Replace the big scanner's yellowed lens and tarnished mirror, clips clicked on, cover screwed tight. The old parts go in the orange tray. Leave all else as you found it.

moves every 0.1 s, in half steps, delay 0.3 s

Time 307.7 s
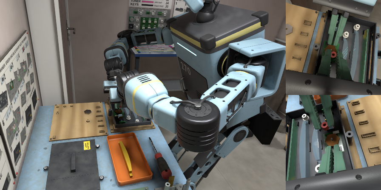C529 R488630453521569431404500471012e485579567 L490619445484581556596500527012e543569350

R509498494533552483500e483504459 L548496428
R507500492535562482500 L551494422
R509500492534566485500 L554492419
R509502494530568489500 L554492419
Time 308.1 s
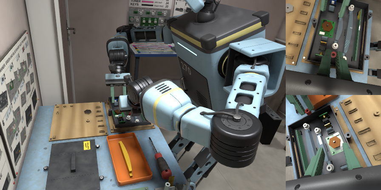C529 R489623454513579440401511494040e483573565 L501618429484581557596500527012e560567339

R509502494527572494500 L554492417
R507500494524574497500 L554492417
R507500494520574500500 L554494417
R509500494517572505500e493486418 L554494419
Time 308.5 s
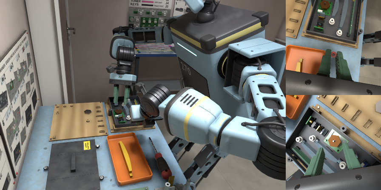C529 R490623452497591458411517543040e478572552 L512616411484581557596500527012e581565331

R507500494514566507500e496476423 L554492419
R505498495510552508500 L553492419
R504498499506532507500 L546494429
R502500500503514504500 L537496443
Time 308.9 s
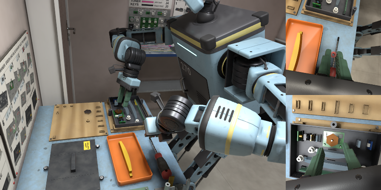C529 R492623451479596480447506585040e476570535 L524614394484580557596500527012e603561330

L523496464
hold
L502500498
hold
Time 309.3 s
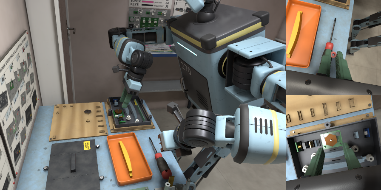C529 R492623451470595491471500596040e476569526 L534613378484580557596500527012e618557333

hold
R493508497
R484518491
R481526488
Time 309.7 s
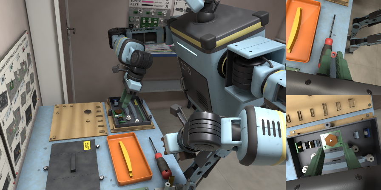C529 R492623451470595491471500596040e476569526 L535612376485581557596500527012e619556333

R485528489
R492526493
R498524498
R500516500
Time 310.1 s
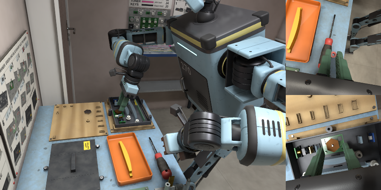C529 R489627449470595491471500596040e476570526 L535613376485581557596500527012e619557333

R500508500
hold
hold
R500500500500500500460
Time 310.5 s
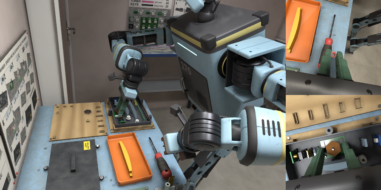C529 R489631448470595491470500596040e477573526 L535612376484581557596500527012e619557333

hold
hold
hold
hold
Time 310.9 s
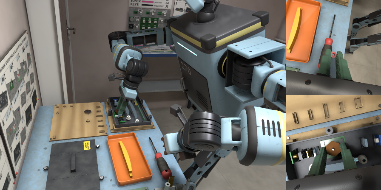C529 R489631448470595491471500596029e477573526 L535612376484581557596500527012e619557333

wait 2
Re502514502
Re505530503
Re507536505
R500492500
R500478500
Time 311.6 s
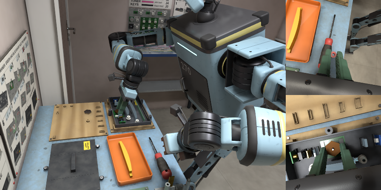C529 R489631448470595491471500596029e477574526 L535613376484581557596500527012e619557333

R500460498e495472495
R503444495e492464491
R510448469e499470465
R523472434e509486429
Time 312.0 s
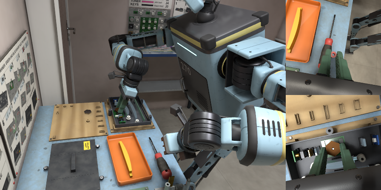C529 R489628448470595491471500596029e478578526 L535612376484581557596500527012e619557333

R530490408500498500500e519494406
R534504399e526500402
R533506397500496500500
R534508399
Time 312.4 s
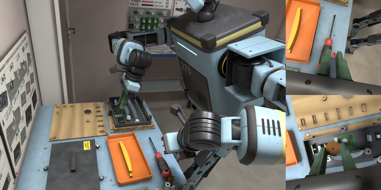C529 R492619439470595491470500596029e478572518 L535612377485581557596500527012e619556333

R532508399498498500500
R532506399498498500500
R527512415498498500500
R518522441498498500500
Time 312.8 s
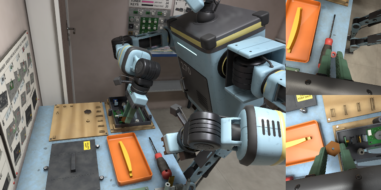C529 R499621417471595491469499595029e485572497 L535613376485581557596499527012e619556333

R510522469
R502512489
hold
hold
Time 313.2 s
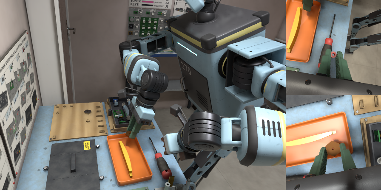C529 R505624401471595490467500595029e495572481 L535613376484581557596500527012e619556333

R500504500
R500520500
R500536500
R500542500
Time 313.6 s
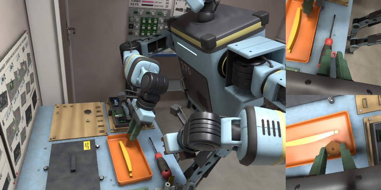C529 R505625401471595490467500595029e496572480 L535612376484581557596500527012e619556333

R500536500
R500526500
R500518500
hold
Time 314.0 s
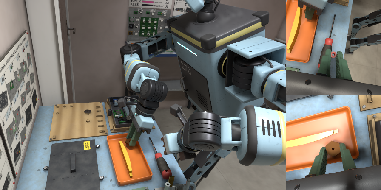C529 R505632401471595490467500595029e497576480 L535613376484581557596500527012e619556333

R500506500
hold
hold
R500500500
hold
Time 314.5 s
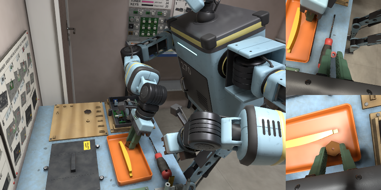C529 R505634401471595490467500595029e498577480 L535613377484581557596500527012e619556333

hold
hold
R500500500500500500515
R500500500500500500514
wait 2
R500492500
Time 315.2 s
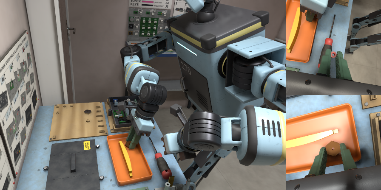C529 R505634401471595490467500594037e498577480 L535612376484581557596500527012e619556333

R500468500
R495448505
R480440521500504500500
R460450541500508500500
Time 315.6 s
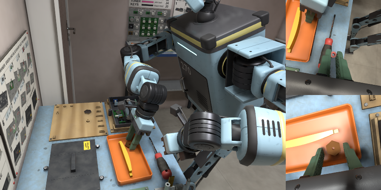C529 R505633401471595490467500594043e497577480 L535613376484581557596500527012e619556333

R441472561500514500500
R429494572500516498500
R426500577500516498500
R428500576502518500500
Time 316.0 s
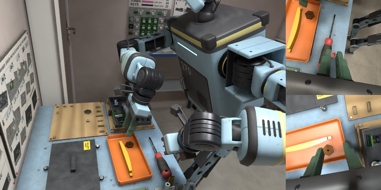C529 R499622407470595491471500596043e493572484 L535612376484581557596500527012e619556333

R426500577502518500500
R426500575500518500500
R426500575500516500500
R426498577500516500500
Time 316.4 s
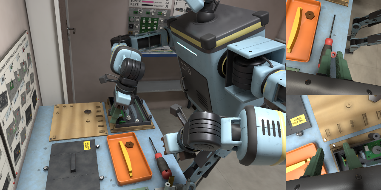C529 R483622423470595495484500599043e484572500 L535613376484581557596500527012e619556333

R426498577500518502500
R434504567500516502500
R453514549500510500500
R473520528502506500500
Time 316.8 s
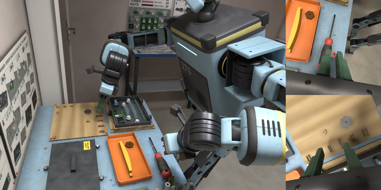C529 R467621439470595498496501600043e478572516 L535612376484581557596500527012e619556333

R488514513
hold
hold
R487516497500500500495
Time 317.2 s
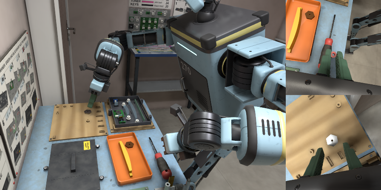C529 R458624449469595501503500600043e477573526 L535613377484581557596500527012e619556333

R476530493
R478536494
R489532496
R496524499
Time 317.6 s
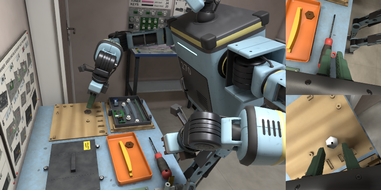C529 R456627448469595501504500600038e477573526 L535612376484581557596500527012e619556333

R500516498
hold
hold
hold
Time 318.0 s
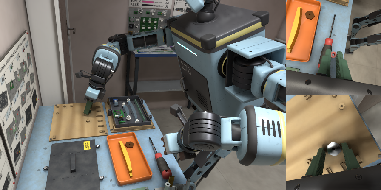C529 R454633448469595501503500600038e478576524 L535612376484581557596500527012e619556333

R498500502500498500462
hold
R500502500
hold
